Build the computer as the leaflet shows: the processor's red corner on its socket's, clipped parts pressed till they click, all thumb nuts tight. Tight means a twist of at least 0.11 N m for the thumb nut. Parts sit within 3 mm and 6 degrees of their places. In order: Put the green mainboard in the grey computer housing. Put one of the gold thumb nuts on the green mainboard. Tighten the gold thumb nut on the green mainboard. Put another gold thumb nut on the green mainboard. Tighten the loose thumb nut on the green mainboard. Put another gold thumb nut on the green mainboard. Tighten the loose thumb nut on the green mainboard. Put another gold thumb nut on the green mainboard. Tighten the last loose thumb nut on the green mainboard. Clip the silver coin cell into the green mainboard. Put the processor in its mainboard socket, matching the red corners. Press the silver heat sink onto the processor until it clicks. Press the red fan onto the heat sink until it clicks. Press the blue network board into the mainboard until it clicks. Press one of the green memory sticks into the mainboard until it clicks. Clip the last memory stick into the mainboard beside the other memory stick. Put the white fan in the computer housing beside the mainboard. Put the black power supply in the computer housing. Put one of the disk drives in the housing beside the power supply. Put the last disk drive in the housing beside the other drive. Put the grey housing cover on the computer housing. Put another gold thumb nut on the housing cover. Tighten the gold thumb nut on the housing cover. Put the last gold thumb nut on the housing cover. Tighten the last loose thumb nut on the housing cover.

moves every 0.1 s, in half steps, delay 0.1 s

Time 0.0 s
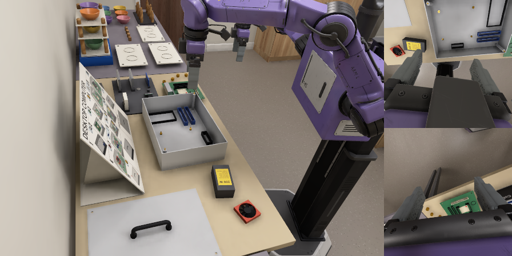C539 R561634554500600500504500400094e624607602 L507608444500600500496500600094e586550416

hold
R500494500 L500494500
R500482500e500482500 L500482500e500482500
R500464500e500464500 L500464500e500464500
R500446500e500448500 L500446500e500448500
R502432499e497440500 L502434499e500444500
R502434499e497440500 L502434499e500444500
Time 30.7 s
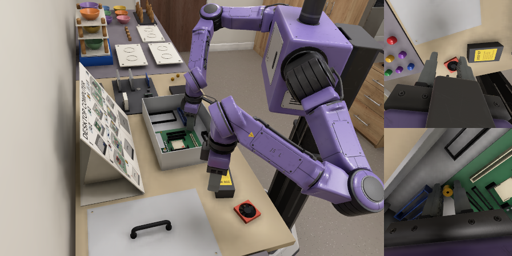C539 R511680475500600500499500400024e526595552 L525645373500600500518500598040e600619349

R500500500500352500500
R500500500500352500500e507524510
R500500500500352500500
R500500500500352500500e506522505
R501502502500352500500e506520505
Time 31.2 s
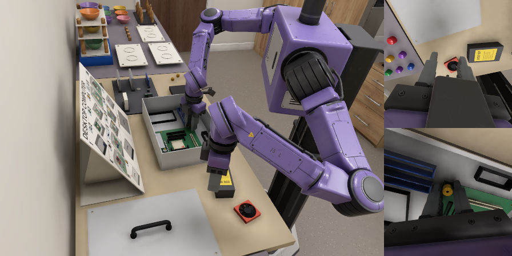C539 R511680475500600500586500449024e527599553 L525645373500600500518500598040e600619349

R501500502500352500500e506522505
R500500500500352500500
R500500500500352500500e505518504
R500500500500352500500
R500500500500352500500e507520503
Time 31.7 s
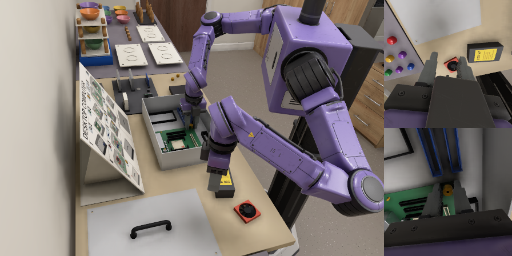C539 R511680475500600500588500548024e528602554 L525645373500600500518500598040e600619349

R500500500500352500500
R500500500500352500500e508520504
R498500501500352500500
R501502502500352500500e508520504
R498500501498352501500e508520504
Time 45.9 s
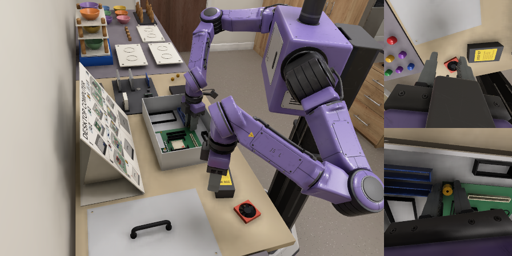C539 R511680475500600500573500432024e527598553 L525645373500600500518500598040e600619349

R500500500500352500500
R500500500500352500500e506520505
R501500502500352500500
R500500500500352500500e506520505
R500500500500352500500
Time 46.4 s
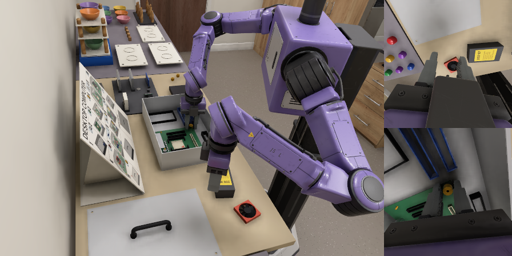C539 R511680475500600500596500529024e528602554 L525645373500600500518500598040e600619349

R500500500500352500500e507522503
R500500500500352500500
R500500500498352501500e508520504
R501500502498352501500e508520504
R500500500500352500500
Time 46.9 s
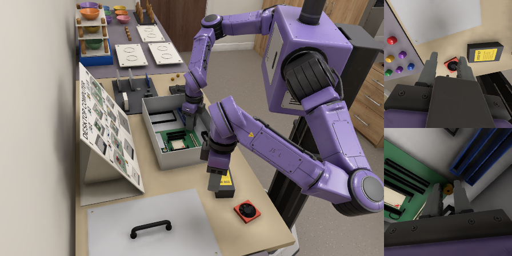C539 R511680475500600500523500597024e529605555 L525645373500600500518500598040e600619349

R498500501500352500500e507518503
R500500500500352500500
R500500500499352498500e508518504
R500500500499352498500
R500500500500352500500e507518503
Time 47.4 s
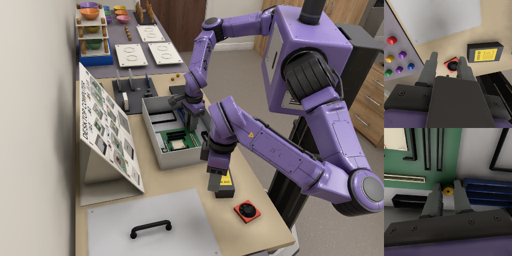C539 R511680475500600500428500569024e530608555 L525645373500600500518500598040e600619349

R500500500500378500500
R500500500500422500500
hold
hold
hold
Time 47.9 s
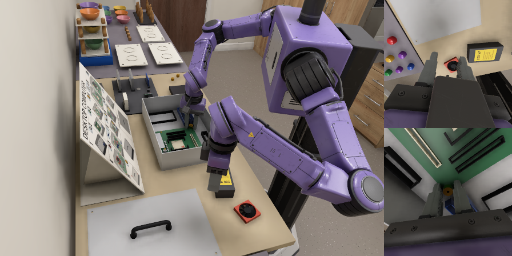C539 R511680475500600501401500511024e531610555 L525645373500600500518500598040e600619349

hold
R501500502500500500476
hold
hold
hold
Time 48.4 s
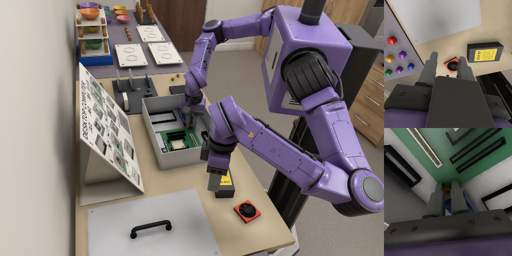C539 R511680475500600500401500511016e531610555 L525645373500600500518500598040e600619349

R500500500500526500500
R500500500500570500500e500498500
R500500500500612500500
R500500500500636500500e498492501
R500500500500644500500
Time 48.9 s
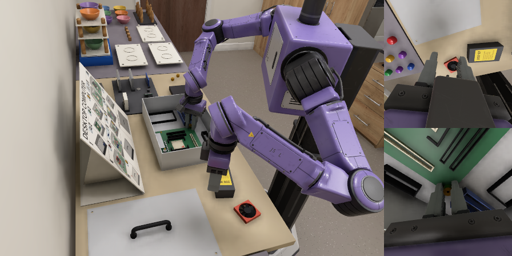C539 R511680475500600500412500548016e531609555 L525645373500600500518500598040e600619349

R501500502500646500500e496488501
R501500502501648502500e494486499
R503500500501648502500e495488496
R502500499500648500500e495486496
R502498499500648500500e495486496
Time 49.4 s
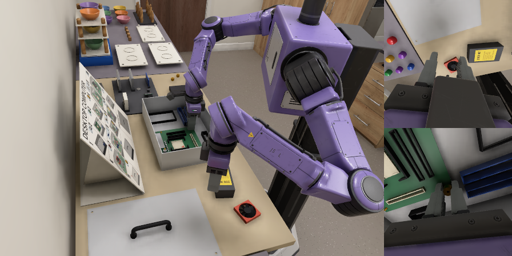C539 R511680475500600500507500600016e529606555 L525645373500600500518500598040e600619349

R502498499500648500500
R502498499500648500500e494486495
R502498499500648500500
R500498500500648500500e495486496
R500498500500648500500
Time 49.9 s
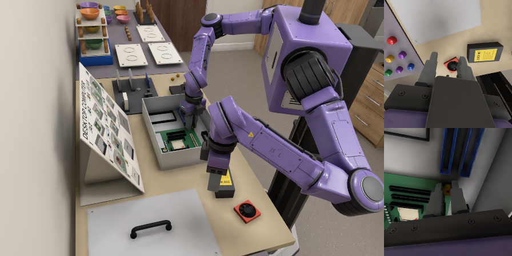C539 R511680475500600500589500545016e528602554 L525645373500600500518500598040e600619349

R500498500500648500500e495484496
R500498500500648500500e495484496
R500498500500648500500
R500498500500648500500e495482496
R500498500500648500500
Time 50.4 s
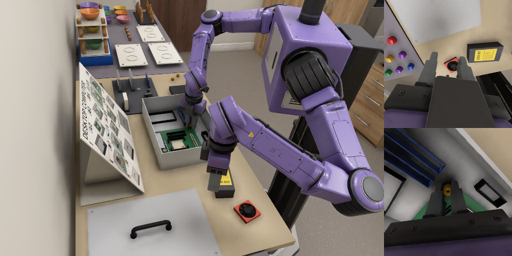C539 R511680475500600500584500445016e527598553 L525645373500600500518500598040e600619349

R500498500500648500500e495484494
R500498500500648500500
R500498500500648500500e495482494
R500498500500648500500e495480494
R500498500500648500500e496484495
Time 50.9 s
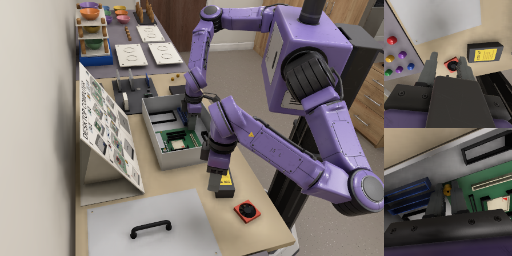C539 R511680475500600500495500400016e526594552 L525645373500600500518500598040e600619349

R500498500500648500500
R500498500500624500500e495478489
R500498500500580500500
hold
hold
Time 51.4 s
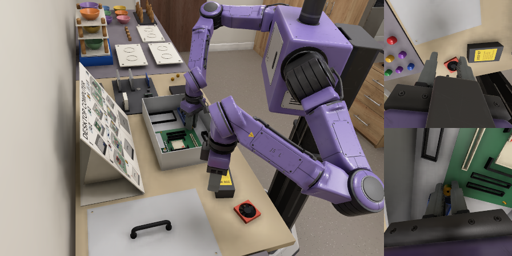C539 R511680475500600500428500431016e525591551 L525645373500600500518500598040e600619349

hold
hold
R500498500500500500514
R500498500500500500508
hold
hold
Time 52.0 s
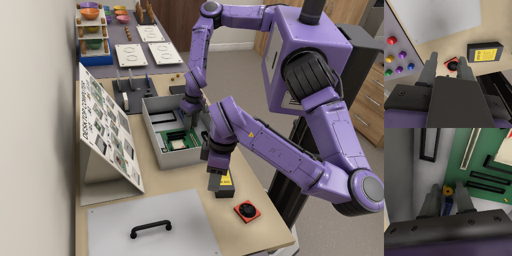C539 R511680475500600500427500432024e525591551 L525645373500600500518500598040e600619349

R500500500500492500500
R500500500500456500500e501508502
R500500500500416500500e504520505
R500500500500382500500
R501500502500368500500e505524506
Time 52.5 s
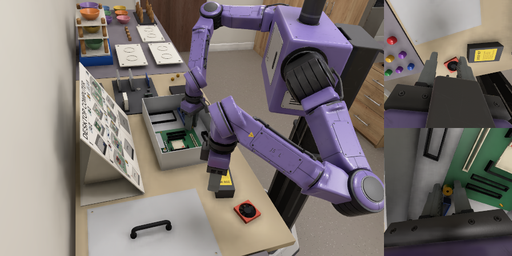C539 R511680475500600500448500415024e526593551 L525645373500600500518500598040e600619349

R500500500500364500500
R501500502500364500500e506524508
R500500500500364500500
R500500500500364500500e506522508
R500502500500364500500
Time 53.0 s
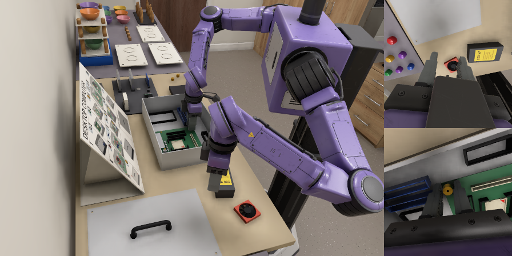C539 R511680475500600500540500408024e527596553 L525645373500600500518500598040e600619349

R500500500500362500500e506522505
R500500500500362500500
R501500502500362500500e506522505
R500500500500364500500
R500500500500364500500e506520505
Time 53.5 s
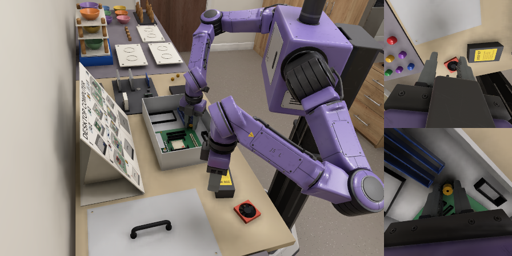C539 R511680475500600500598500481024e528600554 L525645373500600500518500598040e600619349

R500500500500364500500
R500500500500364500500e507520507
R500500500500362500500
R500500500500362500500e507520507
R500498500498362501500
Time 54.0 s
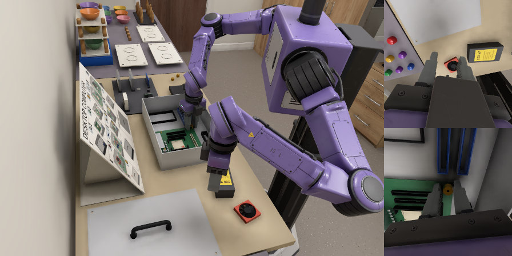C539 R511680475500600500572500569024e529603554 L525645373500600500518500598040e600619349

R501500502500364500500e507516507
R500500500500364500500
R500500500500364500500e507518503
R500500500500364500500
R500502500499370498500e508518504
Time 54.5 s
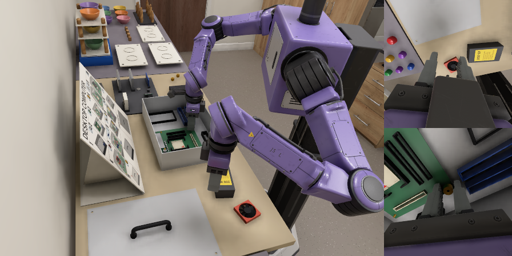C539 R511680475500600500484500599024e530607555 L525645373500600500518500598040e600619349

R498500501500406500500
R500500500500448500500
hold
hold
hold
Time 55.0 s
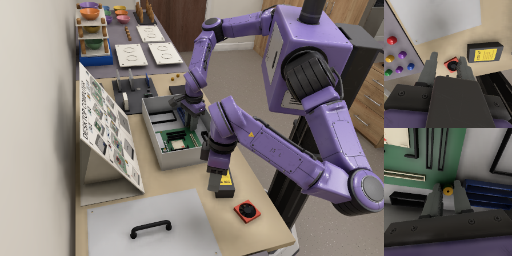C539 R511680475500600500438500578024e530608555 L525645373500600500518500598040e600619349

R500500500500500500476
hold
hold
hold
R500500500500508500500
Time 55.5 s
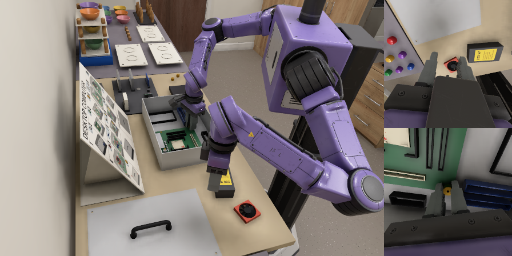C539 R511680475500600501438499578016e530608555 L525645373500600500518500598040e600619349

R500500500500546500500e500498503
R500500500500590500500
R500500500500626500500e496488501
R500500500500640500500e496488501
R500500500500644500500
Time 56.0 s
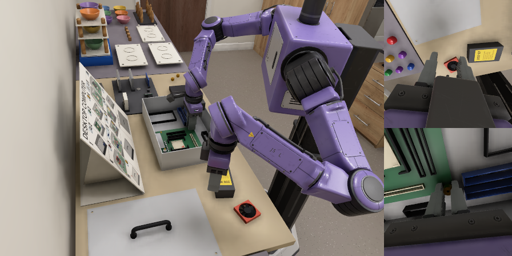C539 R511680475500600500491500600016e529606555 L525645373500600500518500598040e600619349

R500500500500646500500e496488498
R502500499500646500500
R502500499500648500500e496488498
R502500499500648500500e495486496
R502500499500648500500e495488496
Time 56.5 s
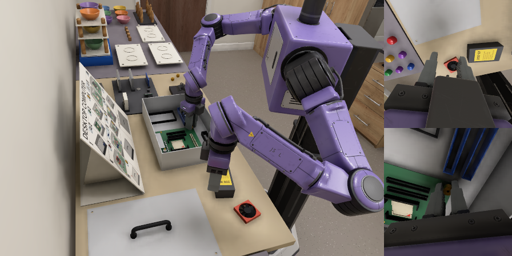C539 R511680475500600500581500558016e528603554 L525645373500600500518500598040e600619349

R500500500500646500500e495484496
R500500500500646500500e494482495
R500500500500646500500e495482496
R500500500500648500500e495482496
R500500500502646499500e494482492
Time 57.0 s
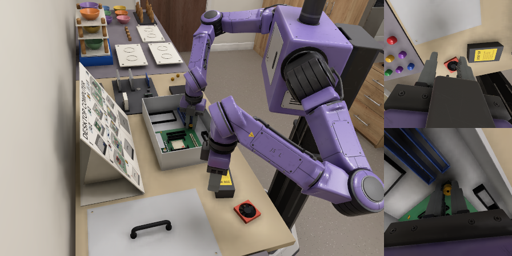C539 R511680475500600500592500460016e527599554 L525645373500600500518500598040e600619349

R500500500502646499500e494482492
R500500500502646499500
R500500500500648500500e494482492
R500498500501648502500
R500498500501640502500e495484494
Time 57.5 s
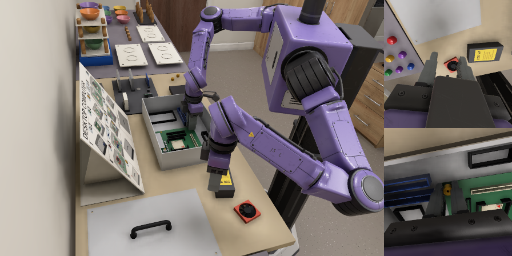C539 R511680475500600500523500403016e526596553 L525645373500600500518500598040e600619349

R500498500500602500500
R500498500500558500500
hold
hold
hold
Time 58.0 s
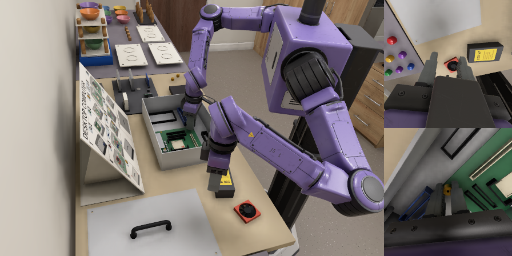C539 R511680475500600500470500405016e526594552 L525645373500600500518500598040e600619349

hold
R500498500500502500514
R500498500500502500508
R500500500
hold
hold
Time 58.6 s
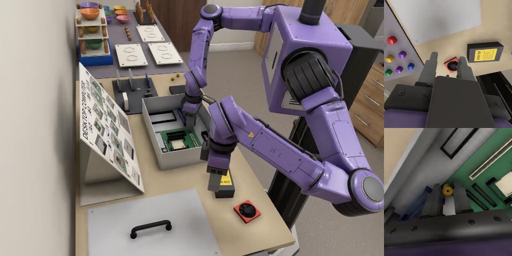C539 R511680475500600500469500405024e526594552 L525645373500600500518500598040e600619349

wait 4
R500502500
hold
hold
R501480502
R501454502
R497420510500498500500e501450519
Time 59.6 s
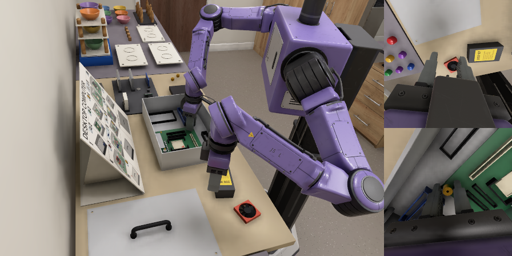C539 R511679475500600500469500405024e526592552 L525645373500600500518500598040e600619349

R495400524500492500512e507444534
R487404557500484500500e523452565
R480422588500474500500e535462586
R474452618502466499500e548480604
R470474633502460499500e558496604
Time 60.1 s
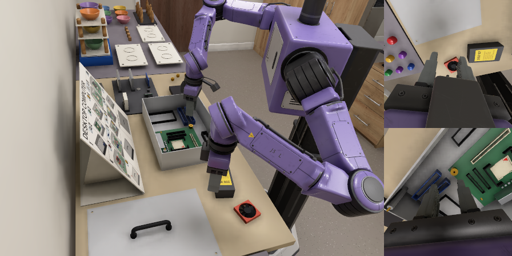C539 R510663482499600500476499403036e528584561 L525645373500600500518500598040e600619349

R469488638502456499500e566506605
R469496638502454499500e570512597
R469500638502452499500
R468502639500450500500
R468502639500450500500
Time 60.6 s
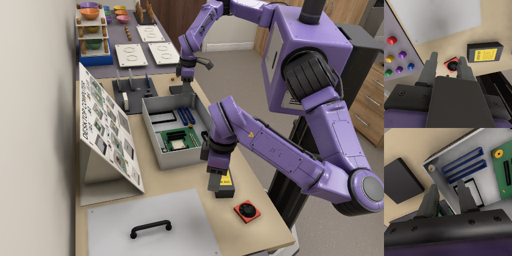C539 R503660512500600500509500400036e544585585 L525645373500600500518500598040e600619349

R468500639500450500500e573512560
R469500638503450500500e570510553
R469500638503450500500e567514545
R469502638503450500500
R469506638500452500500
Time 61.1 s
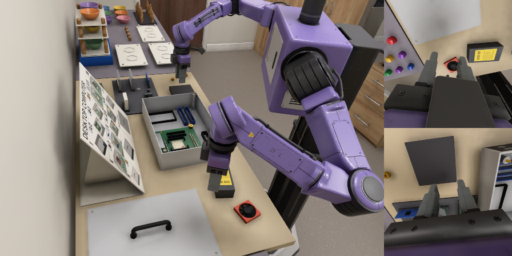C539 R496660540500600500543500410036e558587595 L525645373500600500518500598040e600619349

R469512638500456500500
R470518636500458500500
R471530627501464502500e525516511
R475542615501468502500
R481548586503478500500
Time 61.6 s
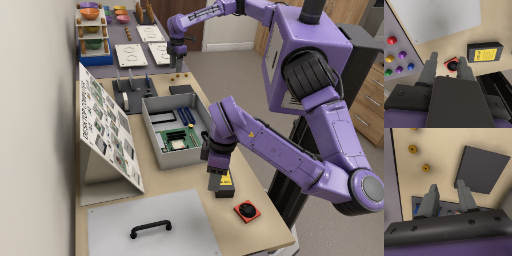C539 R490663567500600499568499427036e565589599 L525645373500600500518500598040e600619349

R487548554
R495534524
R499518508501498502500
hold
hold
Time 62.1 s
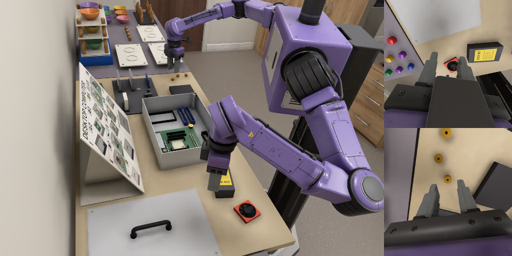C539 R488670577500600500573500432036e565591599 L525645373500600500518500598040e600619349

R500500500
hold
hold
hold
R499500498
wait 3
R499524498
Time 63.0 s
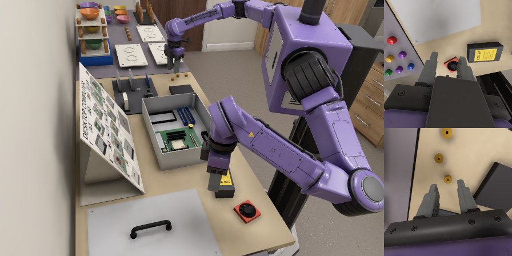C539 R487671576500600500574500432036e565591598 L525645373500600500518500598040e600619349

R499546498
R499558498
R497554500
R500542500
R500534500
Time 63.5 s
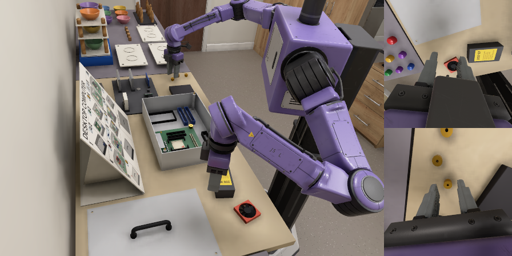C539 R487679576500600500574500432036e562594597 L525645373500600500518500598040e600619349

hold
hold
R500504500
hold
hold
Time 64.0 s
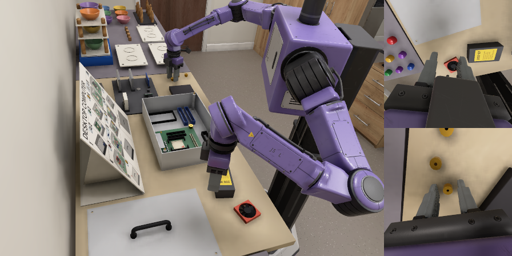C539 R487683576500600500574500432036e562594596 L525645373500600500518500598040e600619349

hold
R500498500500500500464
hold
hold
hold
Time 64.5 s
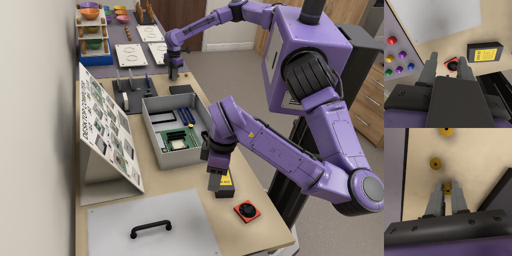C539 R487683576500600500574500432017e562594596 L525645373500600500518500598040e600619349

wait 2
R500478500e508500504
R500456500
R500440500
R500440500
R501460502
R500478500
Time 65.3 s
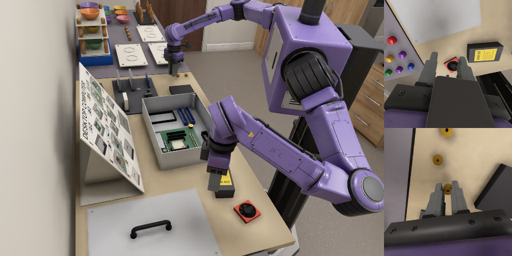C539 R487674576499600500574501432017e564592598 L525645373500600500518500598040e600619349

hold
hold
hold
R502478496500498500500
R505454486500494500500
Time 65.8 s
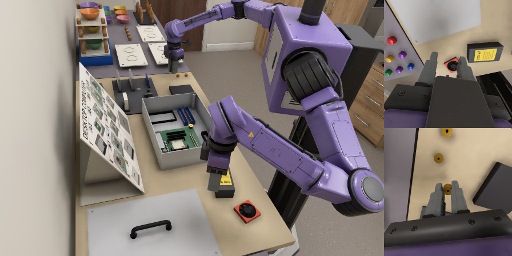C539 R487672576500600500574500432017e564591598 L525645373500600500518500598040e600619349

R511430460500474500500
R520420429499452498500
R526428397499428498500e500486500
R531442376499414498500e485494493
R533462368499404498500
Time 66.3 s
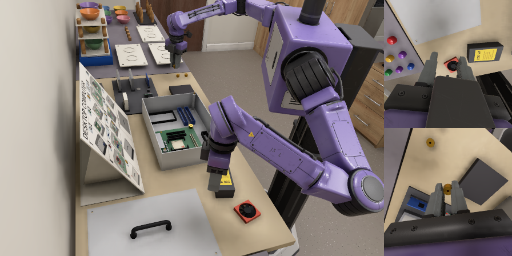C539 R491658562500600500592500461017e565588599 L525645373500600500518500598040e600619349

R534476367500398500500
R534486369500396500500
R534492374500396500500e453508472
R532498378499398498500e452512471
R530500382499398498500e447516464
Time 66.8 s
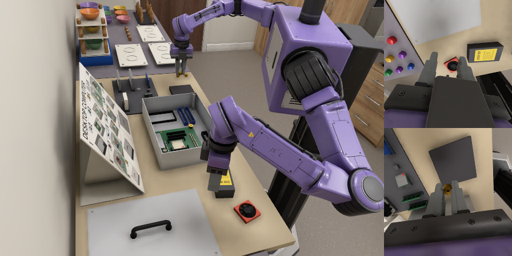C539 R498654535500600501595500532017e557588594 L525645373500600500518500598040e600619349

R530500384499398498500e447516462
R529500387500396500500
R531498389498396501500
R529500390498396501500e444518447
R529500390497398500500e444522439
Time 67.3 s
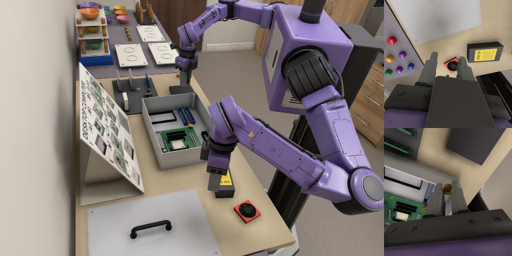C539 R504654512500600501549500587017e545591585 L525645373500600500518500598040e600619349

R529500390499398498500e444524437
R528500388500398500500e444524427
R528500388498398501500e447522420
R529500387498398501500e451524415
R531500386497396500500e455526411
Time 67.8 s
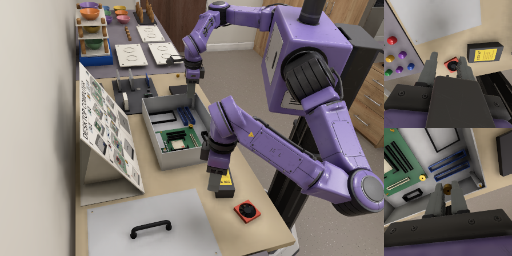C539 R510655490500600501479499598017e534595570 L525645373500600500518500598040e600619349

R532500383498396501500e458528402
R532502378498396501500e464530395
R534506374498398501500e469532386
R534512369497398500500e478536380
R535524368497400500500e488542375
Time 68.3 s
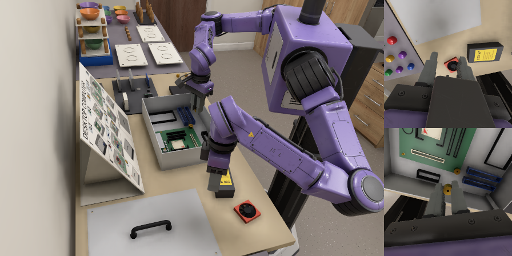C539 R516656465500600501419500558017e526601548 L525645373500600500518500598040e600619349

R535538368498404501500e501550371
R534558379498414501500e514560383
R528576398498426501500e524564401
R518578430498450501500e528558433
R511570460
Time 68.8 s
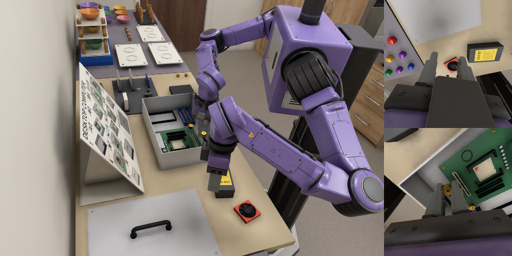C539 R523667442501600501400500503017e529612525 L525645373500600500518500598040e600619349

R504546485
hold
hold
hold
hold
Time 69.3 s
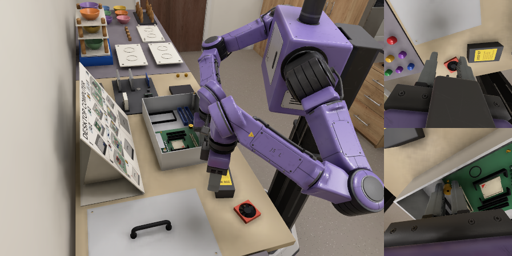C539 R523673440500600500400500500017e530616523 L525645373500600500518500598040e600619349

hold
hold
hold
R501500502
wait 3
R500504500500486500500
R500506500500474500500
R500510500500462500500e506512501
R500510500500462500500e506512501
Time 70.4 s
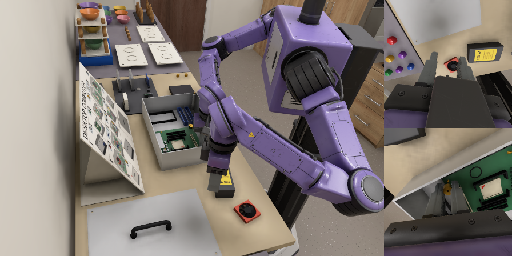C539 R523673440500600500400500491017e531616523 L525645373500600500518500598040e600619349

R500510500499472498500e506514501
R501510502
R501514502
R500518500
R500522500
